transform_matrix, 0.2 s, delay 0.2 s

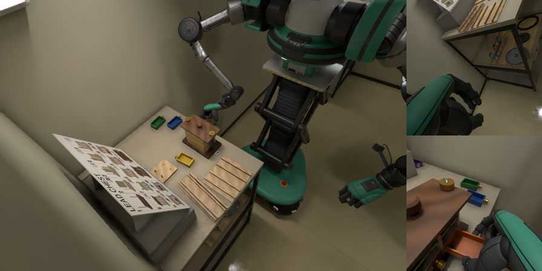R 355 -242 842, 46 8 -88, 16 -99 0, 24, tips 15 20 124, 15 73 126, 6 45 62, -10 43 56, -22 42 51. L 306 409 845, 0 0 -100, -80 60 0, 13, tips 15 -33 124, 24 -61 125, 7 -61 125, -10 -40 66, -21 -39 60. Base. Camera 862 297 1672, -41 -48 -78, -67 74 -9
right matrix: 0.871 0.160 0.465 0.355 0.140 -0.987 0.078 -0.242 0.471 -0.003 -0.882 0.842; gripper: 0.024; thumb: 0.015 0.020 0.124; index: 0.015 0.073 0.126; middle: 0.006 0.045 0.062; ring: -0.010 0.043 0.056; little: -0.022 0.042 0.051
left matrix: -0.605 -0.797 0.004 0.306 -0.797 0.605 0.000 0.409 -0.002 -0.003 -1.000 0.845; gripper: 0.013; thumb: 0.015 -0.033 0.124; index: 0.024 -0.061 0.125; middle: 0.007 -0.061 0.125; ring: -0.010 -0.040 0.066; little: -0.021 -0.039 0.060
base: 0.000 0.000 0.000

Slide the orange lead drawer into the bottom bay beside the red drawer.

right matrix: 0.878 0.088 0.470 0.362 0.076 -0.996 0.045 -0.238 0.472 -0.004 -0.882 0.841; gripper: 0.009; thumb: 0.016 0.041 0.119; index: 0.018 0.053 0.120; middle: 0.007 0.045 0.062; ring: -0.010 0.044 0.055
